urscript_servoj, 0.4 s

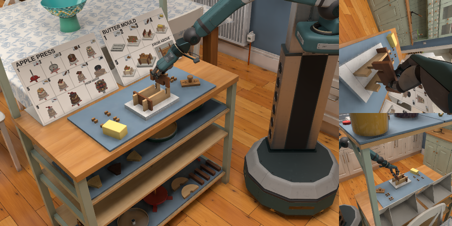R joints 78 62 66 2 -46, 210 -758 142, -35 -42 -84, 74 -68 3, 5, tips 15 34 124, 21 53 126, 4 55 126. Torso joints 706. Base. Camera 1629 -604 961, -81 -6 -59, -5 100 -4
servoj([1.3571, 1.0884, 1.1580, 0.0337, -0.8049])
rq_move(241)
set_thumb([0.015, 0.034, 0.124])
set_index([0.021, 0.053, 0.126])
set_middle([0.004, 0.055, 0.126])
set_torso([0.706])
set_base([0.000, 0.000, 0.0000])

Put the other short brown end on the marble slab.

servoj([1.3543, 1.1035, 1.1486, 0.0287, -0.8030])
rq_move(255)
set_thumb([0.018, 0.048, 0.120])
set_index([0.020, 0.040, 0.120])
set_middle([0.004, 0.052, 0.124])
